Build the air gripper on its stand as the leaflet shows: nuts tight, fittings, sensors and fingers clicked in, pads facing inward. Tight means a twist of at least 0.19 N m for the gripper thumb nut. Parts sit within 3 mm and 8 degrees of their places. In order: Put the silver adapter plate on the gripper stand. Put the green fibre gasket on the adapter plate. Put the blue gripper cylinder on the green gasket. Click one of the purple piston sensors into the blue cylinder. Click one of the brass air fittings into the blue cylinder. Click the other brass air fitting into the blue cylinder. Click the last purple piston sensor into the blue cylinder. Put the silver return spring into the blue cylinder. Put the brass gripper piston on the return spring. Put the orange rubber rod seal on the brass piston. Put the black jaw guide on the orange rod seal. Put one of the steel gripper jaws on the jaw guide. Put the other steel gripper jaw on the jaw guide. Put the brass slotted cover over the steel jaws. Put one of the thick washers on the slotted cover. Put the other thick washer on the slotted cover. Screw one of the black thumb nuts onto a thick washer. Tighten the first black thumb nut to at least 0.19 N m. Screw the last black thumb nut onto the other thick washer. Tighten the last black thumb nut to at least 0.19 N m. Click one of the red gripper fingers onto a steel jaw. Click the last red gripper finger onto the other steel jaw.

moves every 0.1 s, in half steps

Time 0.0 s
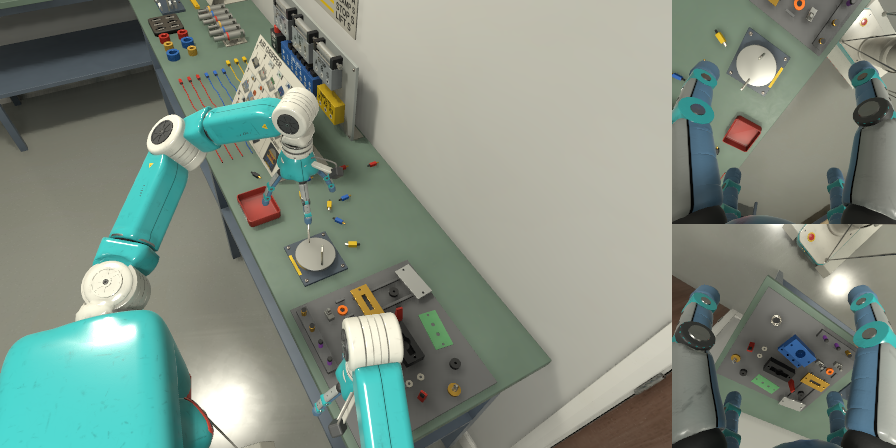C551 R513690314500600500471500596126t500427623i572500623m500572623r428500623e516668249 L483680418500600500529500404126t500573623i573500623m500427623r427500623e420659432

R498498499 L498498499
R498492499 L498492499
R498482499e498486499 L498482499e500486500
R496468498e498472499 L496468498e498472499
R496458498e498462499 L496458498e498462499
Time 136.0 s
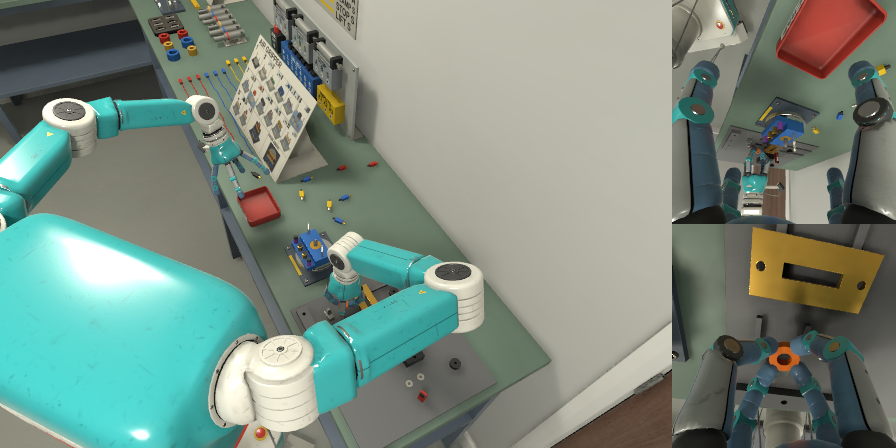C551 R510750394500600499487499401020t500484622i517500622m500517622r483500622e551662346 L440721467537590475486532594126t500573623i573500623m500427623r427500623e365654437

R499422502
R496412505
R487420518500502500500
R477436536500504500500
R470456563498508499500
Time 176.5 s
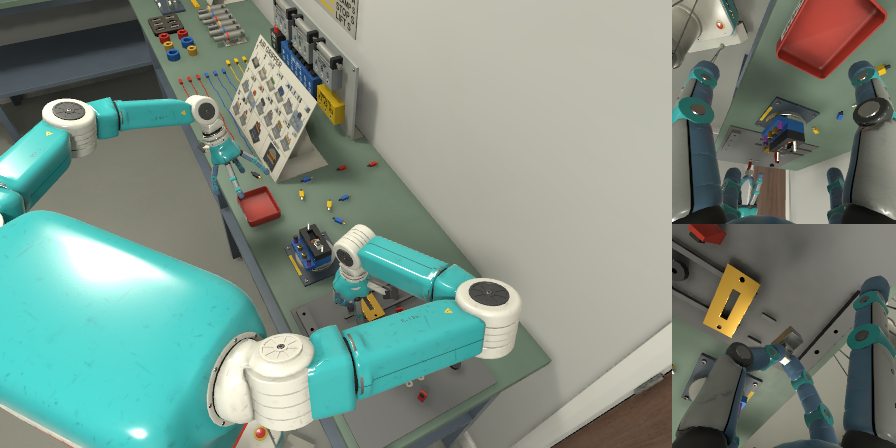C551 R512730383500600500403500477001t500492622i581500620m500507622r424500621e558653332 L440721467537590475486531594126t500573623i573500623m500427623r427500623e365654437

R478464540500568500500
R474482554500584500500
R472490562500592500500e470514557
R472490562500596500500e469512554
R470490561500596500500e468510552
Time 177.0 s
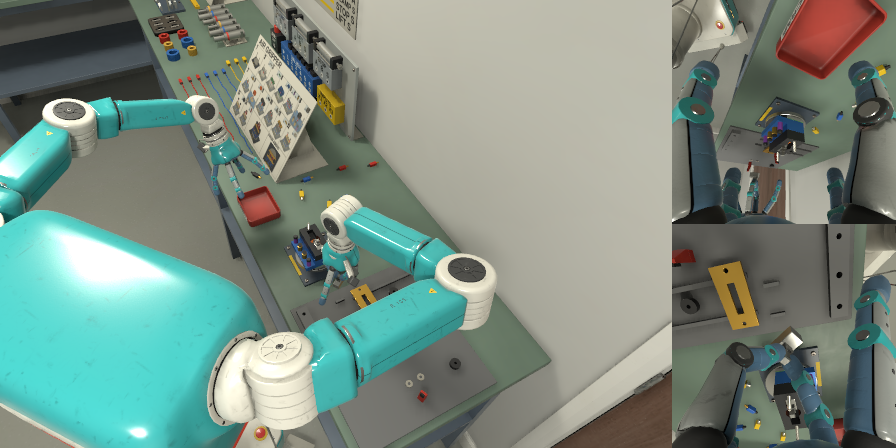C551 R505727399500600500417500556001t500492622i582500620m500507622r425500622e552655345 L440721467537590475486532594126t500573623i573500623m500427623r427500623e365654437

R470492561500596500500
R470494563502598501500
R470494561503598499500
R470492561501598498500
R470492563500598500500
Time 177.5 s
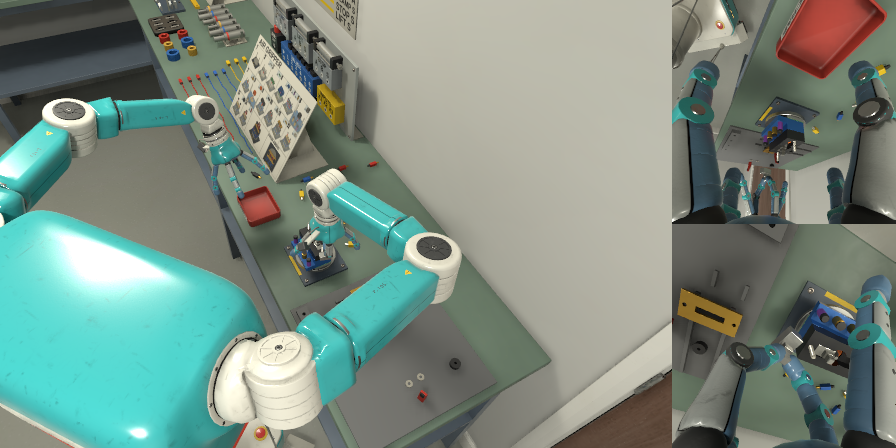C551 R497725417500600500494500600001t500492622i582500619m500507622r425500622e542659358 L440721467537590476486531594126t500573623i573500623m500427623r427500623e365654437

R468492562502598501500e452506544
R469494559502596501500e451504542
R472494558502596501500e446506542
R477498556500592500500
R480508550501580498500
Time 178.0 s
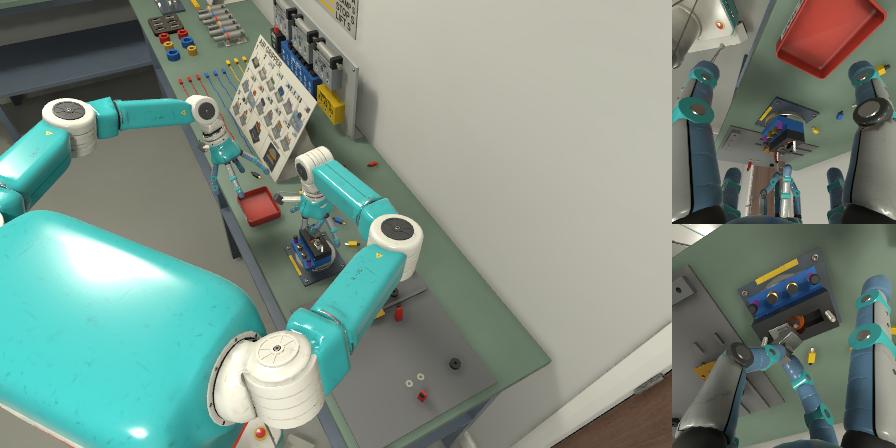C551 R490725433500600499573500568001t500492622i582500619m500507622r425500622e527661370 L440721467537590476486531594126t500573623i573500623m500427623r427500623e365654437

R484522541501564498500
R489530526502540501500
R493532510502520501500
R499522502
R501512498
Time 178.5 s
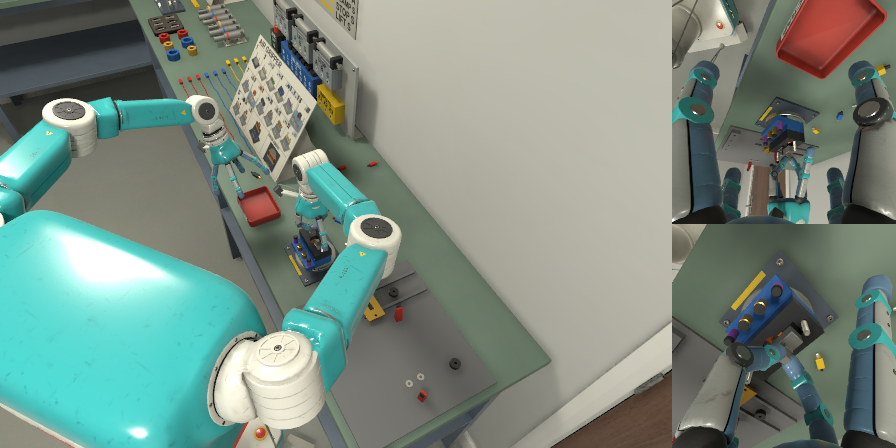C551 R489733438500600500589500546001t500492622i582500619m500507622r425500622e519666374 L440721467537590475486532594126t500573623i573500623m500427623r427500623e365654437

R499504497
hold
hold
R499498497508500492500
R499498497514500484500
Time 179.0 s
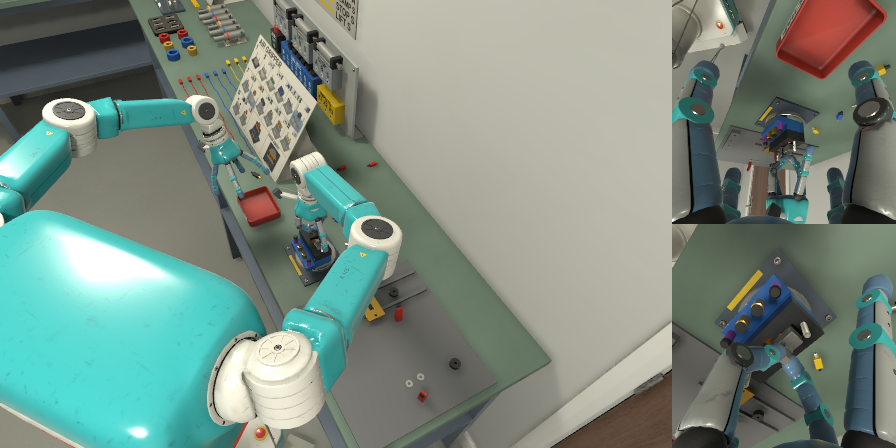C551 R488734438504600503588495546001t500492622i583500619m500507622r425500622e519666373 L440721467537590475486532594126t500573623i573500623m500427623r427500623e365654437

R497500497515498481500
R497500497513498482500
R497502497508498488500
R497502497
R497500497
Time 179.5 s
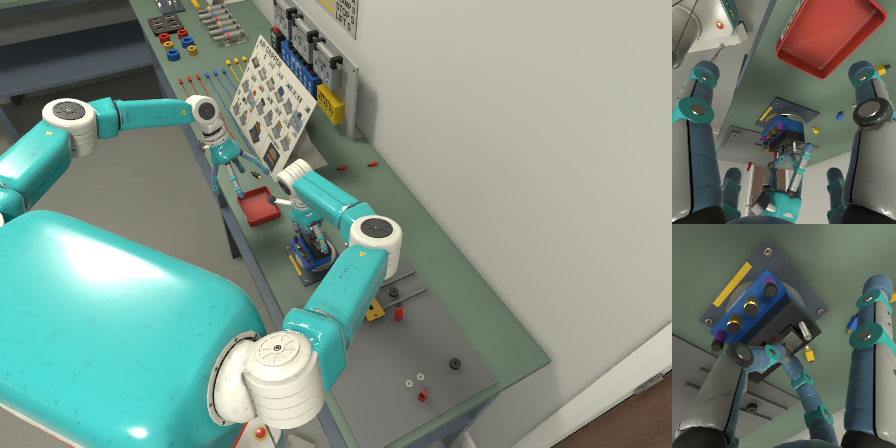C551 R488735438515598511587482547001t500492622i583500619m500507622r425500622e520666373 L440721467537590475486532594126t500573623i573500623m500427623r427500623e365654437

R497498497499500502500
R499498497496500509500
R503500499493500516500
R506500501489500519500m500470472
R505500502490500517500
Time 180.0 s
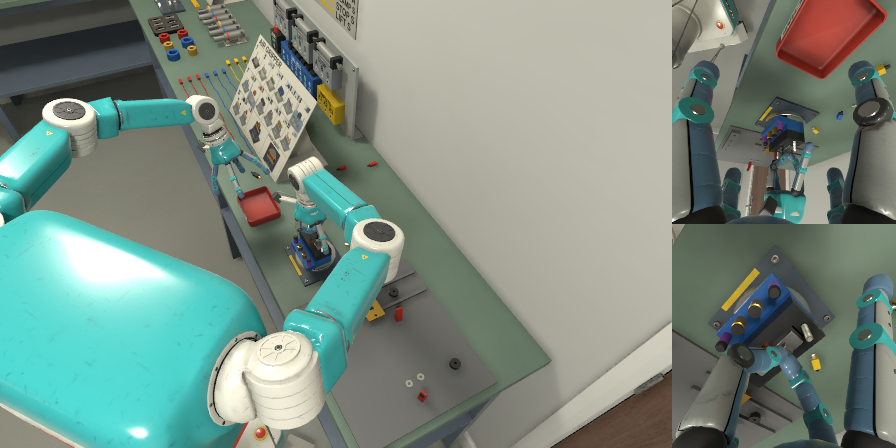C551 R489736438503600505588495547000t500494621i583500619m500504621r425500622e520667372 L440721467537590475486532594126t500573623i573500623m500427623r427500623e365654437

R503502503495500511500
R499504502499500502500
hold
hold
R501496498m500468470
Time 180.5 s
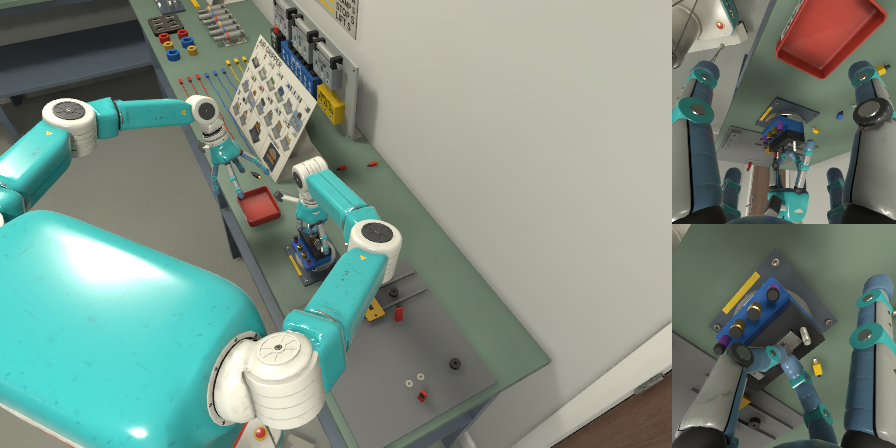C551 R489737439501600504588498548000t500493621i583500619m500506622r425500622e519668373 L440721467537590475486532594126t500573623i573500623m500427623r427500623e365654437

hold
hold
hold
R499500497
R499502497m500466468
R499506497
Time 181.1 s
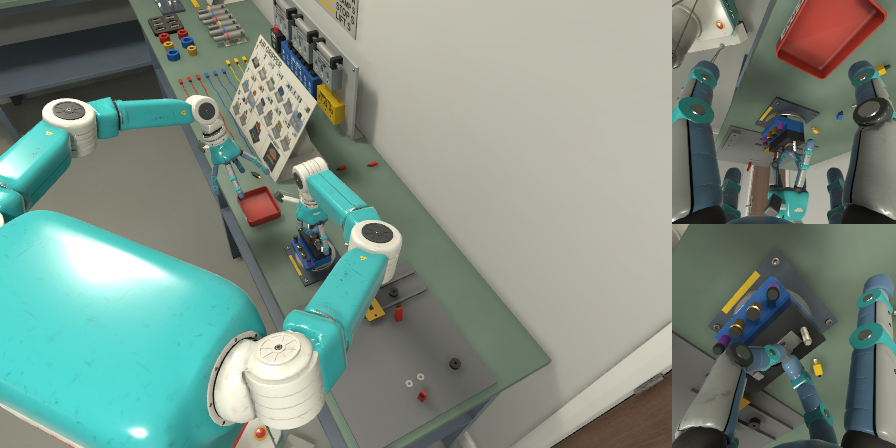C551 R489737439501600504588498548001t500493621i583500619m500507623r425500622e519669373 L440721467537590475486532594126t500573623i573500623m500427623r427500623e365654437

R501506498
R501504498e499496502
hold
R501500498
hold
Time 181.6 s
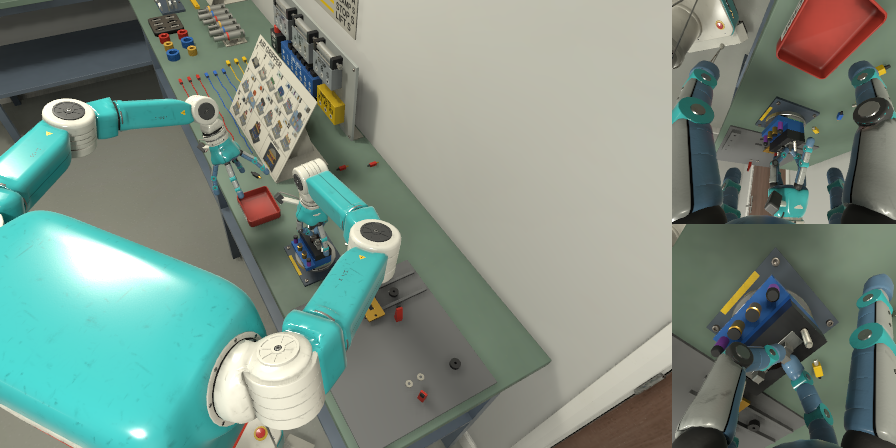C551 R489738439501600504588498548001t500493621i583500619m500507623r425500622e519668373 L440721467537590475486532594126t500573623i573500623m500427623r427500623e365654437

Rt500518488i501500499m500472477
Rt500506497m500489494
R499500497t500499500i501500500m500501500
Rt500498499m500502500
Rt500498499m500503500
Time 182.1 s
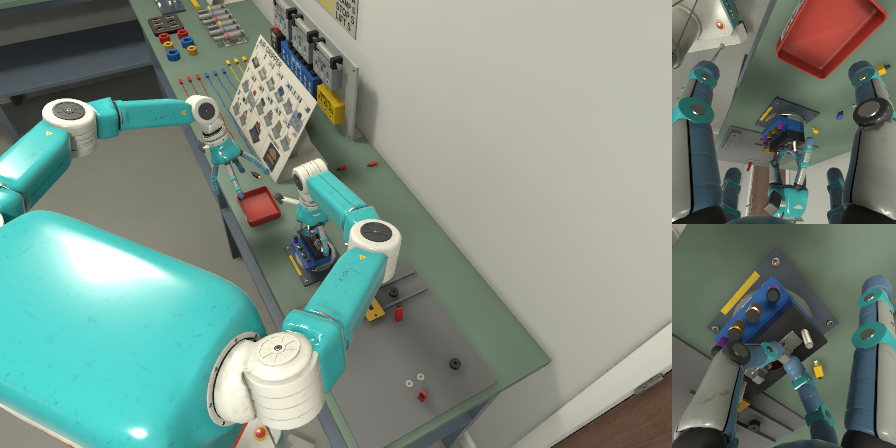C551 R489738439501600504588498548006t500490622i582500619m500509623r425500622e519668373 L440721467537590475486532594126t500573623i573500623m500427623r427500623e365654437

Rt500497500m500504500
Rt500497500i502500499m500505500r497500499
Ri504500498r494500497
Rt500499501i508500494m500503500r487500493
R499494497t500499501i505500496r486500492
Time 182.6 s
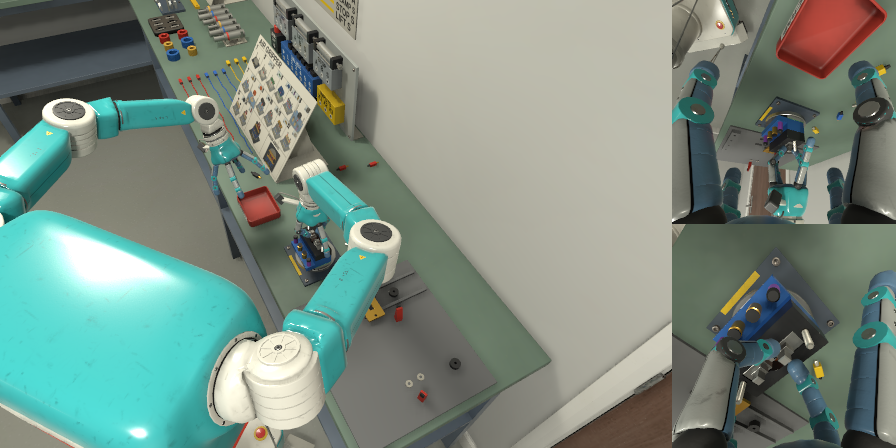C551 R489739439501600504588498548015t500486622i587500616m500514623r416500617e519668373 L440721467537590475486532594126t500573623i573500623m500427623r427500623e365654437

R499490497t500499501i509500493
R501480498i509500493m500501500r492500494
R500468500r494500495
R498460499i503500497r495500496
R499462497i502500498
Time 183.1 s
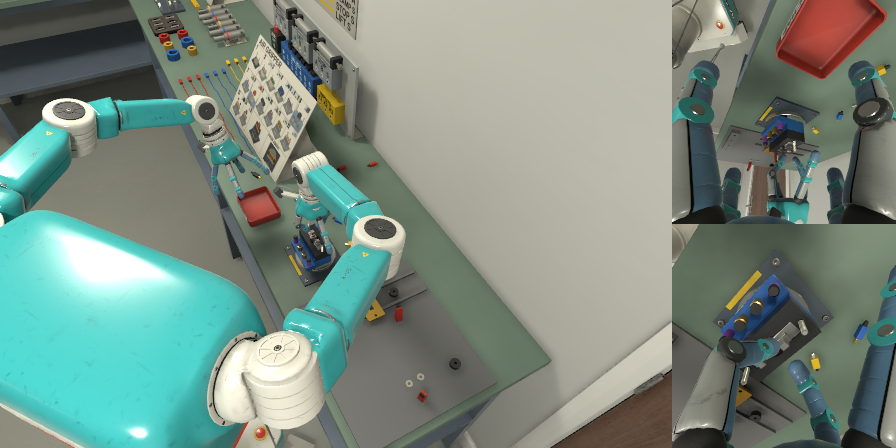C551 R489732439501600504588498548016t500486623i594500610m500515623r404500609e520666373 L440721467537590475486532594126t500573623i573500623m500427623r427500623e365654437

R499476497t500499500
hold
Ri501500499
hold
Rt500495500m500505500
R502494495t500487500m500513500
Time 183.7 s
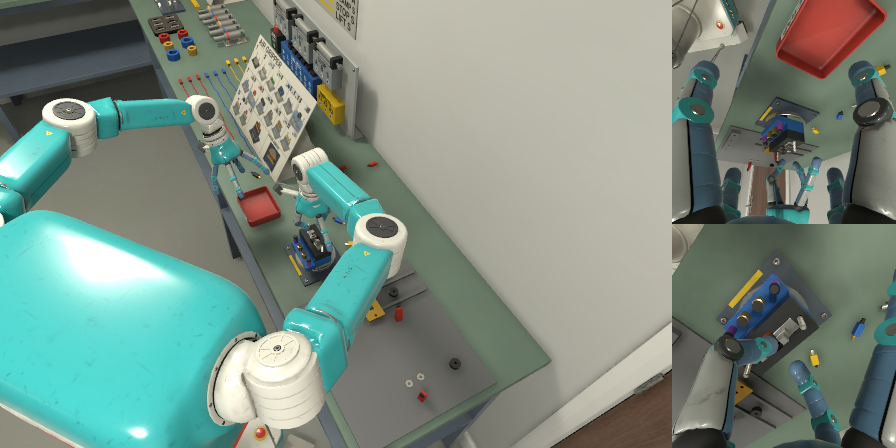C551 R489730439501600504588498548022t500482623i596500608m500517623r404500609e521664373 L440721467537590475486532594126t500573623i573500623m500427623r427500623e365654437

R507490490t500480500m500521500
R522490475t500483500m500518500
R537494457
R556502438497502501500
R571508420
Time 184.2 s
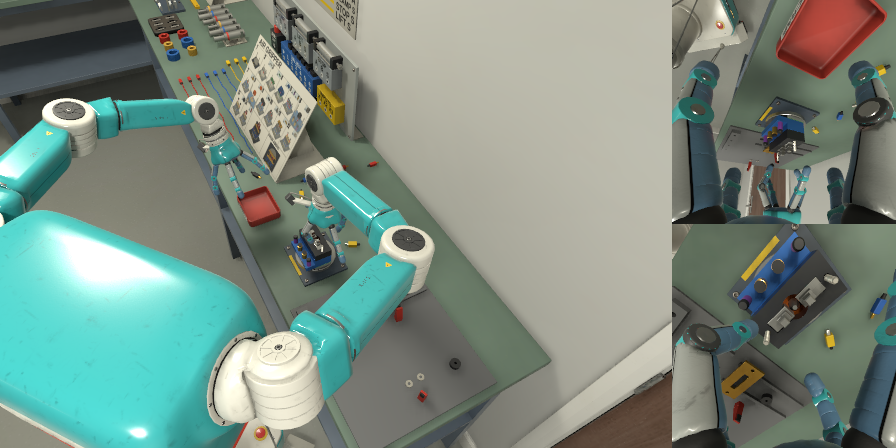C551 R499730428500600503588498547061t500463623i596500608m500537623r404500609e532664366 L440721467537590475486532594126t500573623i573500623m500427623r427500623e365654437

R580514413497502501500e581498427
R583518412e574496421
R578516419497502501500e562496425
R573516425e552494427
R562522435498500499500
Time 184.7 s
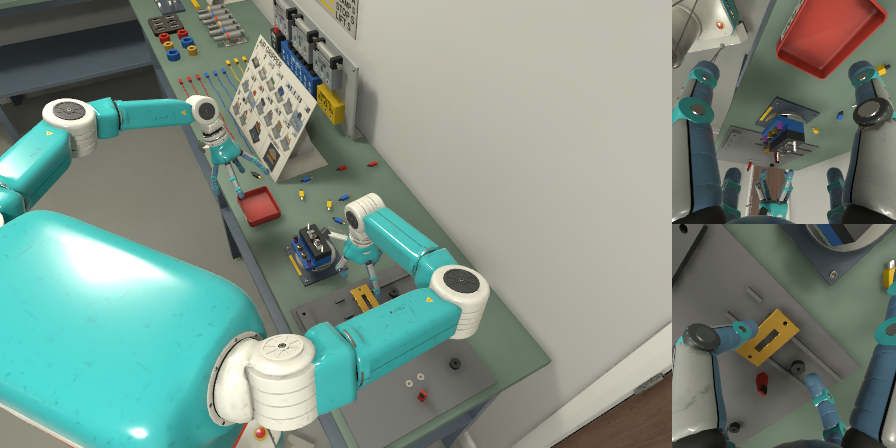C551 R520735406500600501589499546062t500462623i596500608m500537623r404500609e551663344 L440721467537590475486532594126t500573623i573500623m500427623r427500623e365654437

R546530446496500498500
R530532463
R516528479
R509520491
R502512496
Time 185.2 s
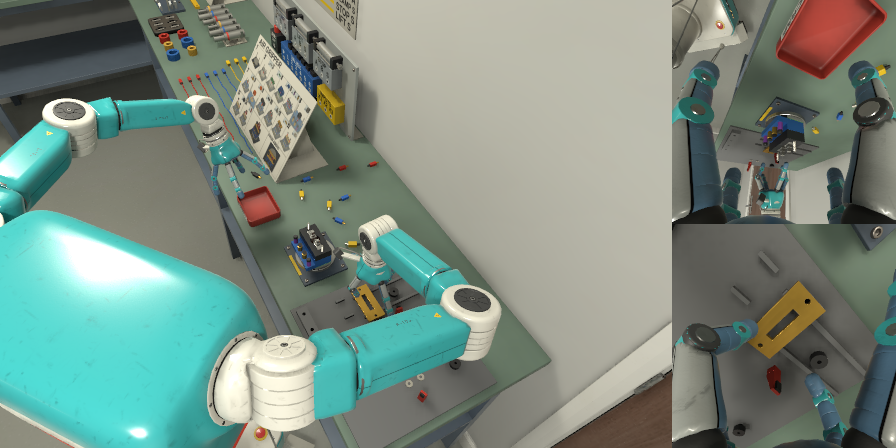C551 R526743399501600500589500546062t500462623i596500608m500537623r404500609e555665336 L440721467537590475486532594126t500573623i573500623m500427623r427500623e365654437

hold
hold
hold
R499508497
R500522496
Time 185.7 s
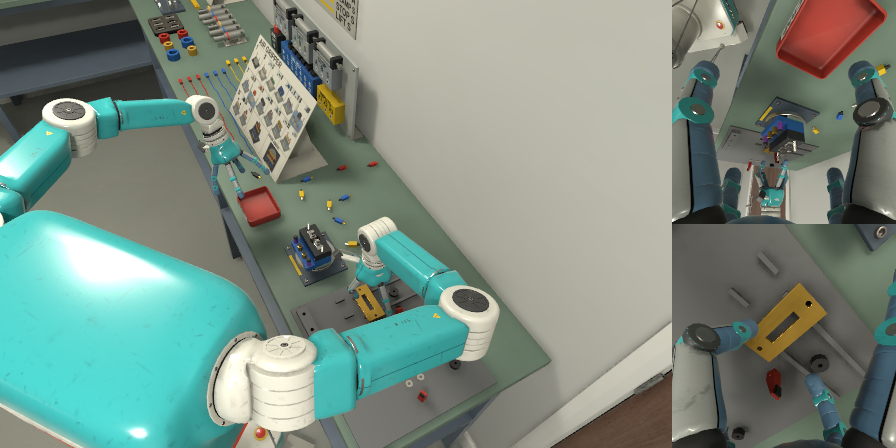C551 R526745399500600500589500546062t500462623i596500608m500537623r404500609e554666337 L440721467537590475486532594126t500573623i573500623m500427623r427500623e365654437

R499542493501500503500
R499554493
R498552495
R497542497
R496526498
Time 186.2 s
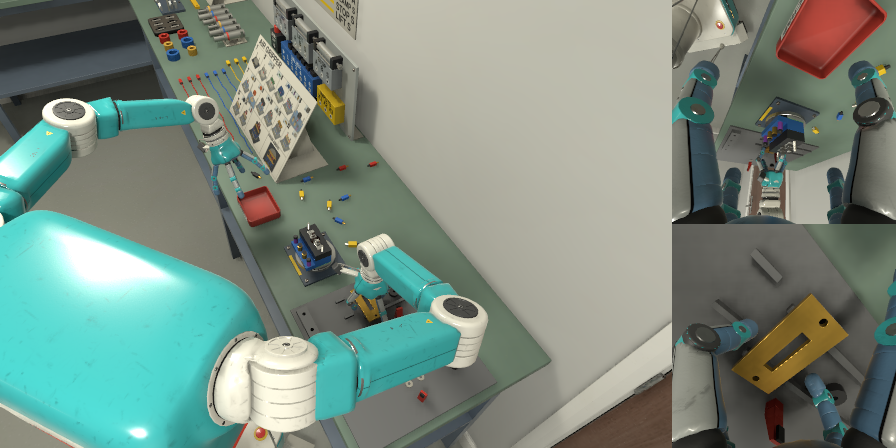C551 R525758398499600500589501546062t500462623i596500608m500537623r404500609e552674337 L440721467537590475486532594126t500573623i573500623m500427623r427500623e365654437

R499514497
hold
hold
hold
R500496500t500508500m500492500
R501496503t500502500m500497500
